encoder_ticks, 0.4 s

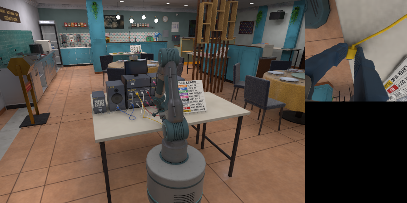R joints -2 16 138 -48 23 149, 425 -57 815, 18 -28 -94, 95 -19 24, 21. Torso joints 65. Base. Camera -838 301 1511, 92 -18 -36, -20 -98 -1
2026,2232,3618,1505,2306,3745,21,65,0,0,2048

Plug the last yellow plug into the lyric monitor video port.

2023,2236,3621,1474,2304,3776,0,65,0,0,2048
